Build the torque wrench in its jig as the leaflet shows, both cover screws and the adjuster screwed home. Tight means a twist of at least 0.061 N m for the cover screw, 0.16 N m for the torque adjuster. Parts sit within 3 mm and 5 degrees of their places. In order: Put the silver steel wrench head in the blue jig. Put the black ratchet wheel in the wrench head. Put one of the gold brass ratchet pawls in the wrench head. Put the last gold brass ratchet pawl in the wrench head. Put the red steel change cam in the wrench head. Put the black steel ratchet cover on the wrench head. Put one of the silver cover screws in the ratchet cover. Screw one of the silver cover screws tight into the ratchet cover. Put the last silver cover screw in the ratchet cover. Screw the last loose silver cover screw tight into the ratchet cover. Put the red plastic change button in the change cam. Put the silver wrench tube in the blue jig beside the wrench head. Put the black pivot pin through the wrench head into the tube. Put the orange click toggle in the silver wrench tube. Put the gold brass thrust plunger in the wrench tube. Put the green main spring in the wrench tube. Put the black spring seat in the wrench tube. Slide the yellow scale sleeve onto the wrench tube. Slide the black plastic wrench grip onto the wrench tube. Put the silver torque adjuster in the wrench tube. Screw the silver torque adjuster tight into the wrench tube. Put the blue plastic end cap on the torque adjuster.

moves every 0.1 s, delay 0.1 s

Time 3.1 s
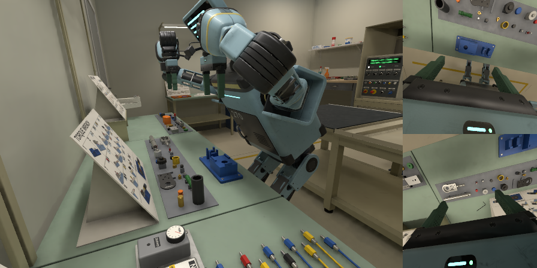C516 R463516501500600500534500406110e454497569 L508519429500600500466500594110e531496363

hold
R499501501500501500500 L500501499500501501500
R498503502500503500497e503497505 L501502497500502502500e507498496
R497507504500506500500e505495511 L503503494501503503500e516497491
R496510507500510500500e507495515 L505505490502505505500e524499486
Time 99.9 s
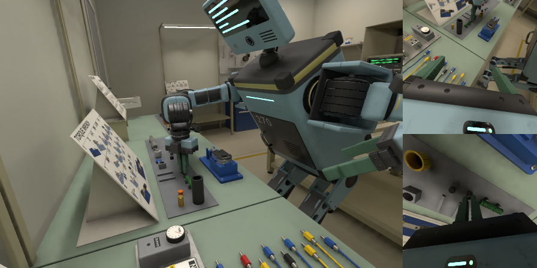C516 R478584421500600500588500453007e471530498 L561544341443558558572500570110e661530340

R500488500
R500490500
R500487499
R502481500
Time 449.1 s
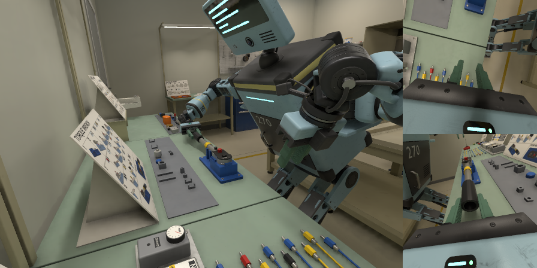C516 R488578504533523408406500466035e524523589 L545550357484589543594500535030e627518315

R500500499
R501500497500501500500
R502500496
R502500495
R502500495
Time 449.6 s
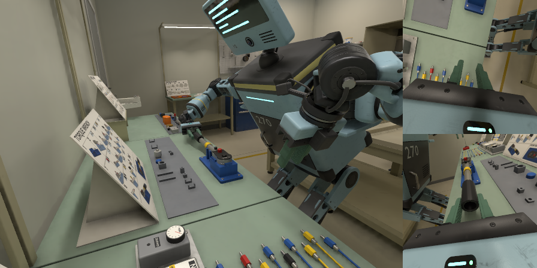C516 R489578503533523408406500467035e524523589 L545550357484589543594500535030e627518315

R501500495
R501500496
R501500496
R501500496
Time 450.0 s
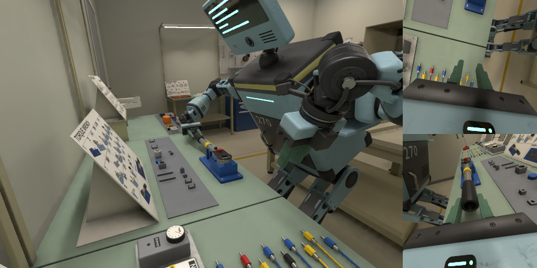C516 R489578501533523408406500466035e523523589 L545550357484589543594500535030e627518315

R501500496
R501500496
R501499495
R502499495
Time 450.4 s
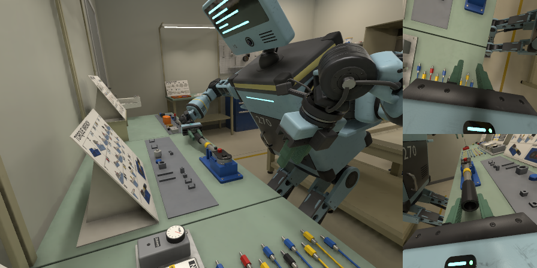C516 R490578499533523408406500467035e523523589 L545550357484589543594500535030e627518315

R501499496
hold
hold
hold
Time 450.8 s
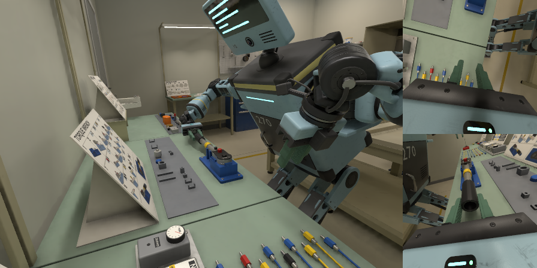C516 R490578498533523408406500466035e523523589 L545550357484589543594500535030e627518315

R501500499
R501500498
R502500495
R503500493
R503500492
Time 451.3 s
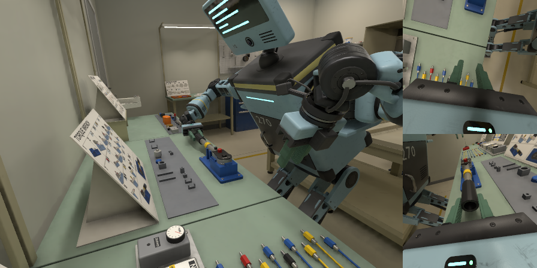C516 R491578496533523408406500466035e522523589 L545550357484589543594500535030e627518315

R503500491
R503500490
R503500490
R503500490
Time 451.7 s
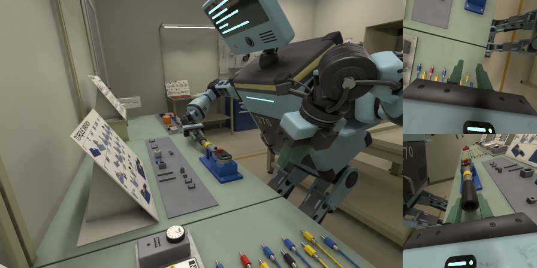C516 R492578492533523408406500466035e521524588 L545550357484589543594500535030e627518315

R503500490
R503500490
R503500490
R504500490
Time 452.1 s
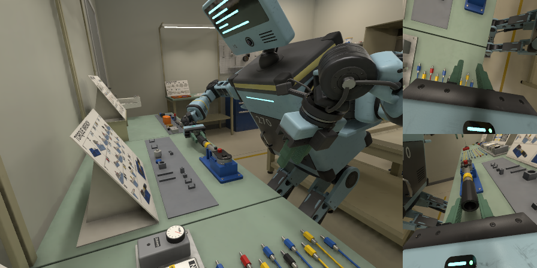C516 R494578487533523408406500466035e520525587 L545550357484589543594500535030e627518315

R504500491
R503500492
R502500492
R502500494
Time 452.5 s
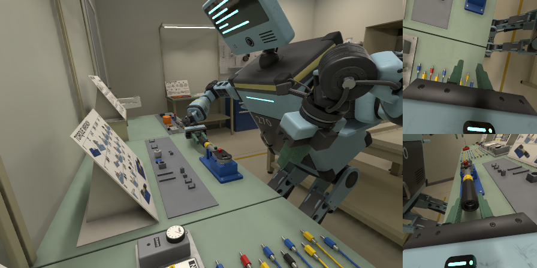C516 R496578484533523408406500467035e518526587 L545550357484589543594500535030e627518315

R501500497
hold
hold
R500499499
R500499498
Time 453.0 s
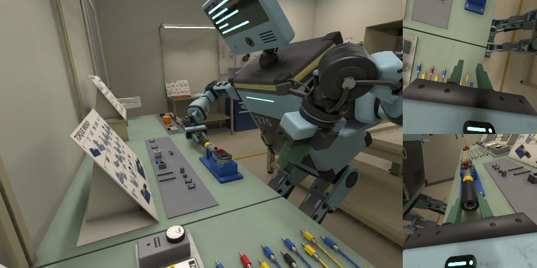C516 R496578482533523408406500467035e517526586 L545550357484589543594500535030e627518315

R501500497
R501500497
R501500496
R501500496
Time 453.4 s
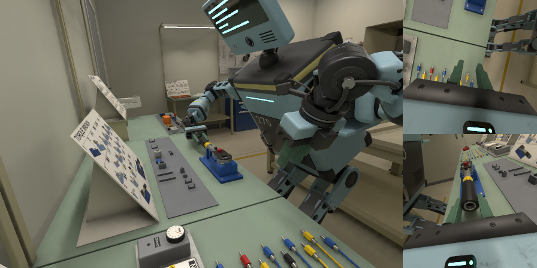C516 R496578481533523408406500466035e517527586 L545550358484589543594500535030e627518315

R501500495
R502500494
hold
R502500493
hold
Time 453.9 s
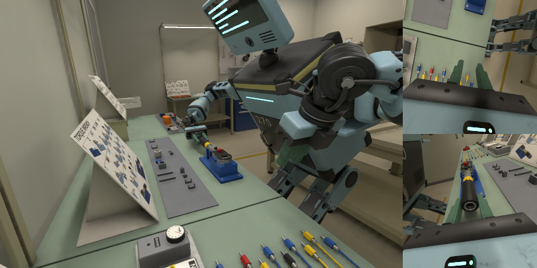C516 R496578481533523408406500466035e517527586 L545550358484589543594500535030e627518315

hold
R502500495
R501500496
R501500498
R500500499
R500500500
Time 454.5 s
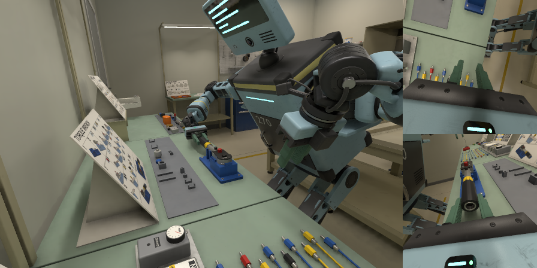C516 R496578481533523408406500466035e517527586 L545550357484589543594500535030e627518315

R499500501
hold
R499499502
hold
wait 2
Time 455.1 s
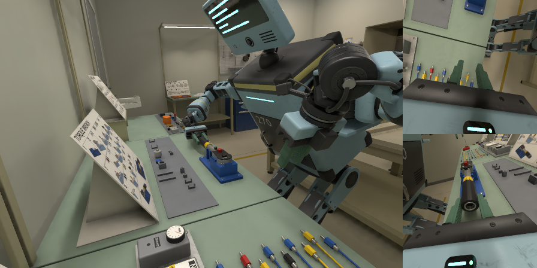C516 R496578482533523408406500466035e517526586 L545550357484589543594500535030e627518315

hold
R499499502
hold
R498499503
hold
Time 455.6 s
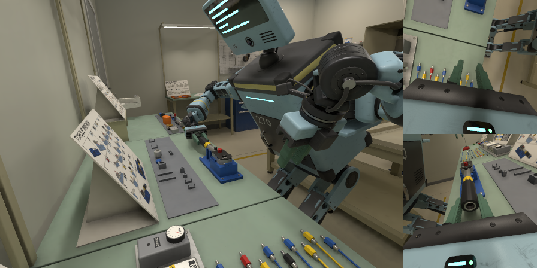C516 R496578482533523408406500466035e517526586 L545550357484589543594500535030e627518315

hold
hold
R500500500
R500500499
R501500497
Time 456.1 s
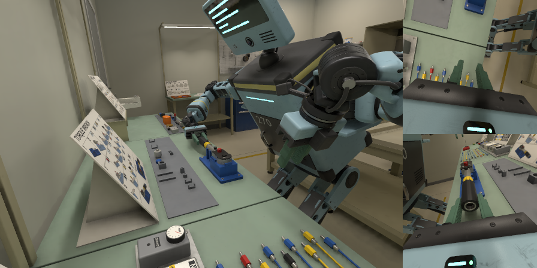C516 R496578482533523408406500466035e517526586 L545550357484589543594500535030e627518315

R501500496
R501500496
R501500496
R501500498
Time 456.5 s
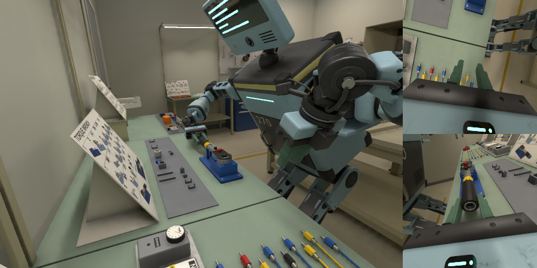C516 R496578481533523408406500466035e517527586 L545550358484589543594500535030e627518315

R501500500500500500515
R501500500500500500509
hold
hold
hold
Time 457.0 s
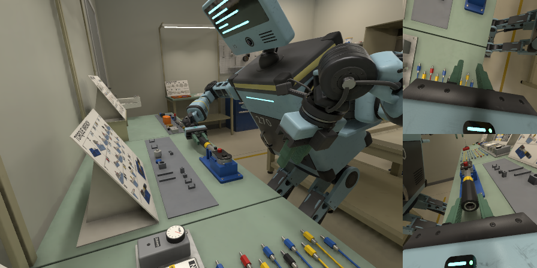C516 R496578481533523408406500466035e517527586 L545550357484589543594500535030e627518315

hold
hold
hold
R499498501
R498496503500500500503
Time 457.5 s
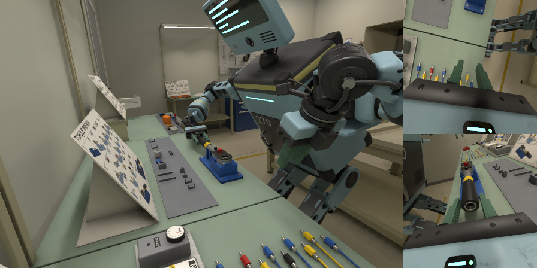C516 R496578481533523408406500466044e517527586 L545550357484589543594500535030e627518315

R498494505
R498492508500500500504
R498490510
R497488511
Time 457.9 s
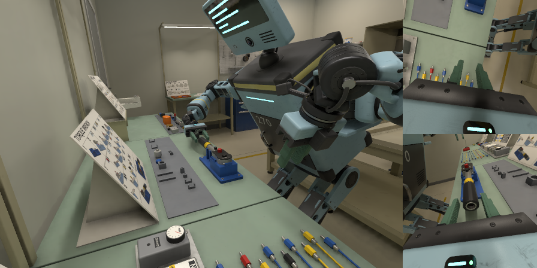C516 R495575484533523408406500466050e519525587 L545550357484589543594500535030e627518315

R495488511502500501500
R494489510504499503500
R492490506508498505500
R489492503512497507505
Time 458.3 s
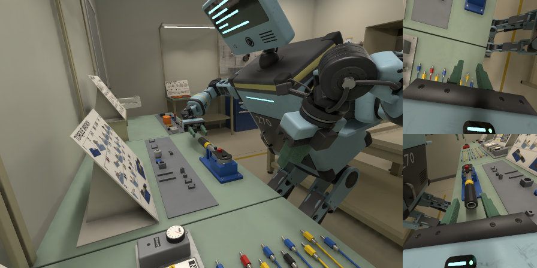C516 R493570489533528410406498465050e523522589 L545550357484589543594500535030e627518315

R486495500514497509500
R485496497514497509497
R486497496513497508500
R486497496513497509500
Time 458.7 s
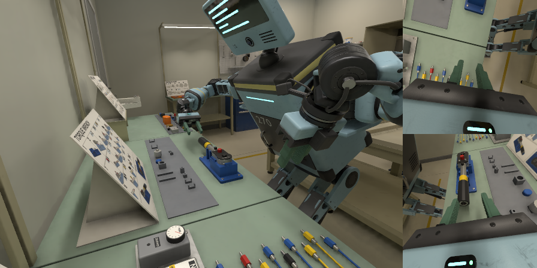C516 R487567488531550419409493460052e521522588 L545550357484589543594500535030e627518315

R485497496514498509500
R485497496514498509500
R485496496513497509500
R485495496513497508500
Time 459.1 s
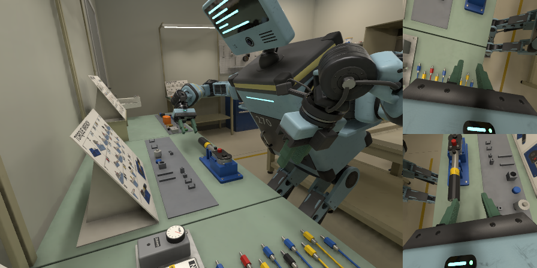C516 R480566486526569433412489455052e514523585 L545550357484589543594500535030e627518315

R484495497514497508500e476498487
R483496497514497509500
R483496497514497509500
R484497497514497509500
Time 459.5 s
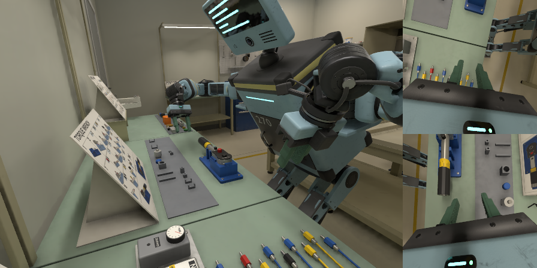C516 R473564484518585450416487448052e504523579 L545550357484589543594500535030e627517315

R484499496513497509500
R484502495513498509500
R484504495514498509500
R484505495514497509500
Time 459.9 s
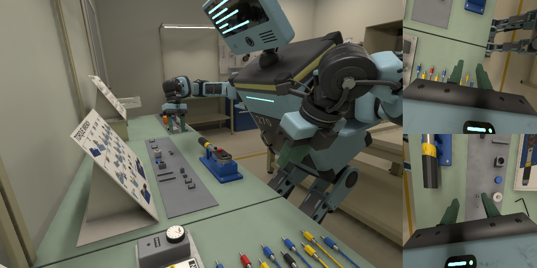C516 R466564482506595468420486442052e495523571 L545550357484589543594500535030e627517315

R485506494514497509500
R485506494514497509500
R485506494514497509500
R485506493513497509500e482494475
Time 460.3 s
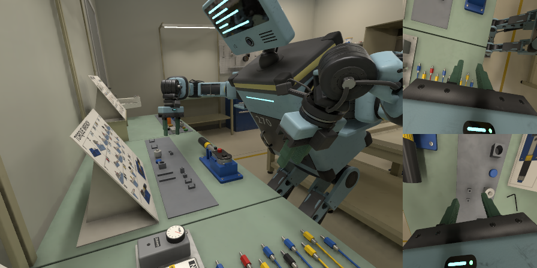C516 R459567479493599489425488435052e486522560 L545550357484589543594500535030e627517315

R486506493513497508500
R486505494514497508500
R485505494514497509500
R485506493513497509500
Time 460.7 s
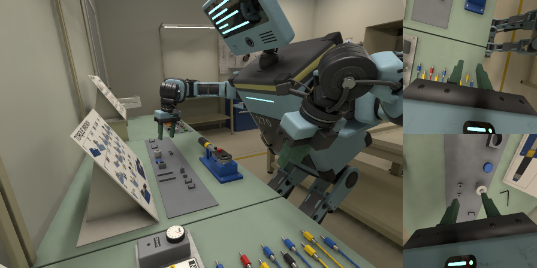C516 R453569476480598508429491430052e478520549 L545550357484589543594500535030e627518315

R486506494513498509500
R486506495514498509500
R487508497514497509500
R488510499513497509500e493495479
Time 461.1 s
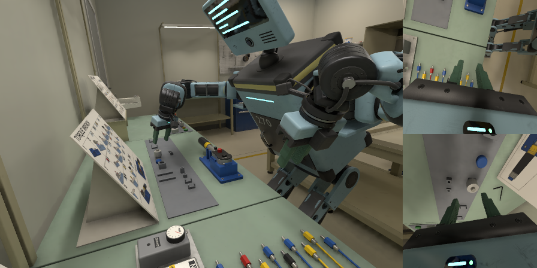C516 R446572473466590527433496426052e473519537 L545550357484589543594500535030e627518315

R491510502510498507500e496492486
R494509503507498504500e498494492
R496508503504499502500
R498506502
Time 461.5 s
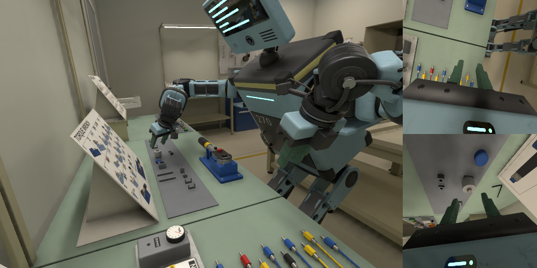C516 R443576474456582537436500423052e472517530 L545550357484589543594500535030e627517315

hold
hold
hold
R500501499
R499502499
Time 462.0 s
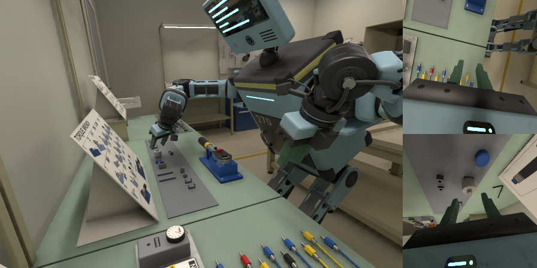C516 R442577474456582537436500424052e471518529 L545550357484589543594500535030e627517315

R499505499
R500507500500500500503
R500509500
R499510500500500500491
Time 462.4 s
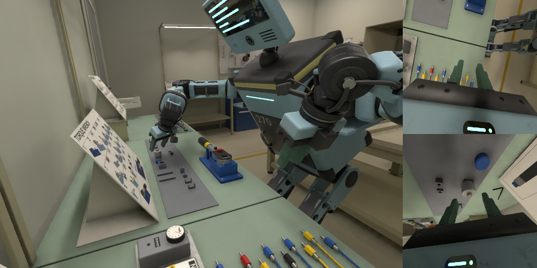C516 R442580474456582537436500424055e471519529 L545550357484589543594500535030e627517315

R499510500
R500510500499500500489
R500509500
R500508500
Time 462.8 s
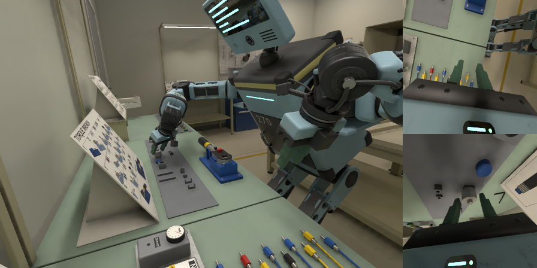C516 R442584474456582537436500424043e471521529 L545550357484589543594500535030e627517315

R500505499
R500503499
hold
R500500500500500500503
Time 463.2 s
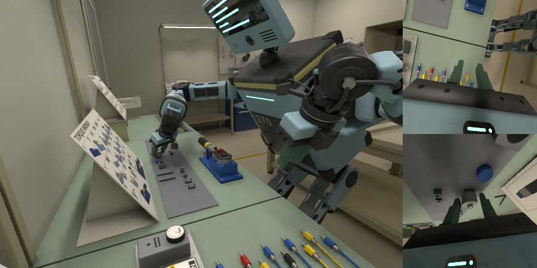C516 R442586474456582537436500424043e471522528 L545550357484589543594500535030e627517315

R500500500500500500495
hold
hold
hold
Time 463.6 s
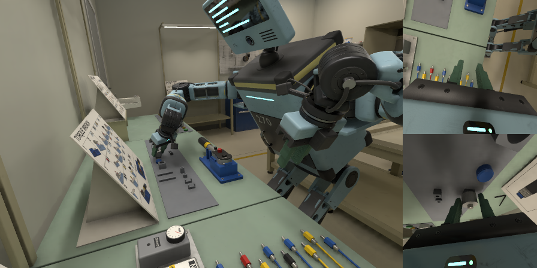C516 R442586474456582537436500424038e471523528 L545550357484589543594500535030e627517315

R500500500500500500462
hold
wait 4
R500499500
R499498500
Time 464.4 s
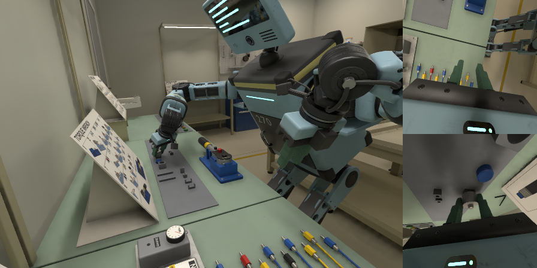C516 R442586474456582537436500424033e471523528 L545550357484589543594500535030e627517315

R500495500
R500494500
R500494499
R500494499
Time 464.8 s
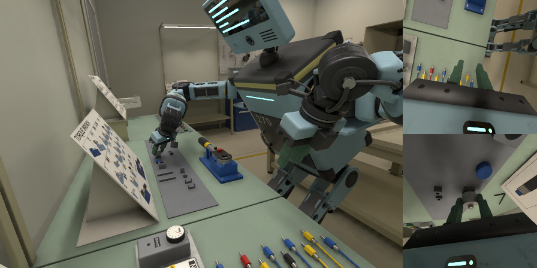C516 R442585474456582537436500424033e471522529 L545550357484589543594500535030e627517315

R500490500
R500486501
R503483502497499499500
R506483505493499498500
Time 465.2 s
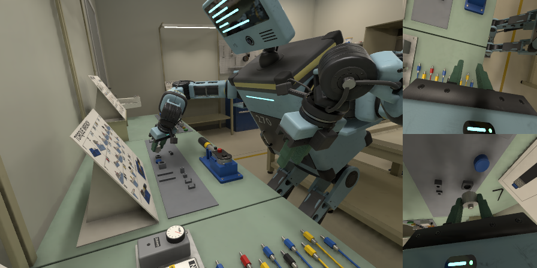C516 R442580474456582536436499423033e471520529 L545550357484589543594500535030e627517315

R509488508488499497500
R512494511485499497500
R513496512484499497500
R514496512483499496500
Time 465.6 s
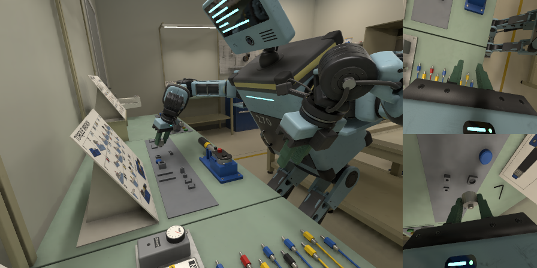C516 R446575478460590519437488423033e475518542 L545550357484589543594500535030e627517315

R514496511483498496500
R514497511484498496500
R515497511484499496500
R515496511483499496500
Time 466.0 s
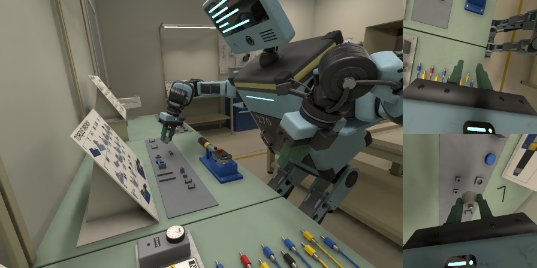C516 R452573483466594495437473427033e485520560 L545550357484589544594500535030e628517315

R515496511483498496500
R516497510484498496500
R517499508484498496500
R517501507483498496500
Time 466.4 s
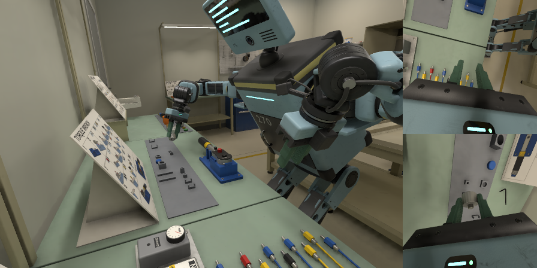C516 R459572488473592470437460434033e499521575 L545550357484589543594500535030e628517315

R518502506483499496500
R520502505484499496500
R521502504484498496500
R520502504483498496500e535502514
